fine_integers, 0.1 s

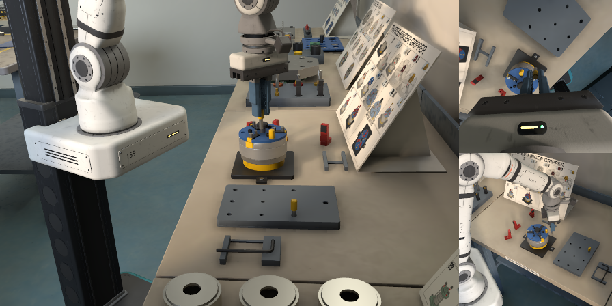R 496 30 166, 1 0 -100, -39 -92 0, 11. Base. Camera 981 -771 468, -53 75 -39, 83 56 -5
49631,3010,16621,30769,-6241,134,1053,0,0,0

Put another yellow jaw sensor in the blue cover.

45088,6004,16754,30795,-6243,24,0,-1,3,-1
